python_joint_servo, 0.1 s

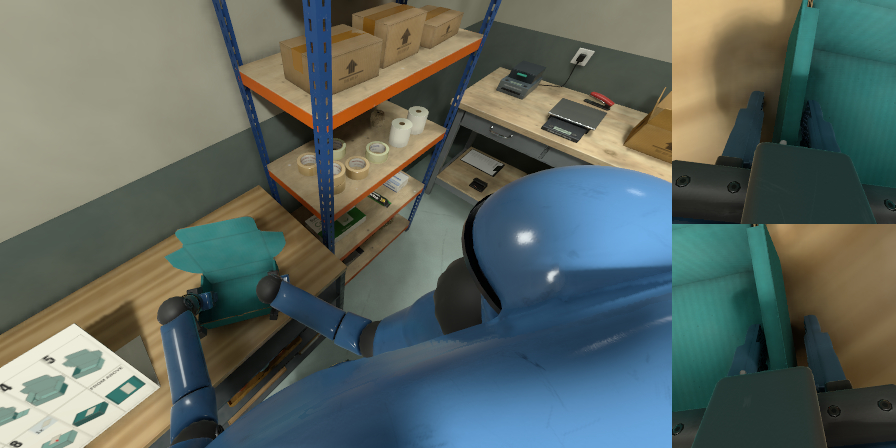R joints -32 5 84 -21 -70 52, 502 -40 23, 46 -12 -88, -28 -96 -2, 36. L joints 1 7 81 9 -61 -20, 572 193 23, 46 -13 -88, -28 -96 -1, 36. Torso joints 816. Base. Camera 83 -38 873, 51 -30 -81, -51 -86 0
right.servo_j([-0.557, 0.081, 1.468, -0.373, -1.218, 0.913])
right.gripper.move(0.036)
left.servo_j([0.017, 0.116, 1.421, 0.158, -1.067, -0.345])
left.gripper.move(0.036)
torso.move(0.816)
base.move(0.000, 0.000, 0.000)

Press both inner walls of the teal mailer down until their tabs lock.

right.servo_j([-0.565, 0.090, 1.399, -0.425, -1.168, 0.953])
left.servo_j([0.017, 0.119, 1.363, 0.170, -0.988, -0.360])
torso.move(0.813)
